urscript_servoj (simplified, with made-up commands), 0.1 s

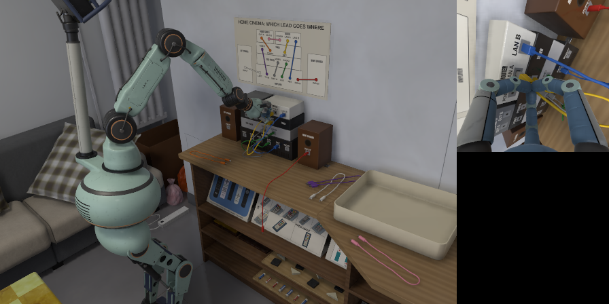R joints 25 28 109 135 24 42, 612 -222 237, 80 -9 -59, -56 21 -80, 2, tips 0 -11 132, 7 2 135, -8 1 135. Torso joints 277. Base. Camera -704 -1300 923, 62 64 -45, 69 -72 -7
servoj([0.4338, 0.4954, 1.9022, 2.3646, 0.4162, 0.7352])
rq_move(252)
set_thumb([0.000, -0.011, 0.132])
set_index([0.007, 0.002, 0.135])
set_middle([-0.008, 0.001, 0.135])
set_torso([0.277])
set_base([0.000, 0.000, 0.0000])

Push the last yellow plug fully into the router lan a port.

servoj([0.4340, 0.4951, 1.9020, 2.3636, 0.4156, 0.7354])
rq_move(254)
set_thumb([0.000, -0.016, 0.138])
set_index([-0.003, 0.000, 0.128])
set_middle([0.002, 0.000, 0.129])
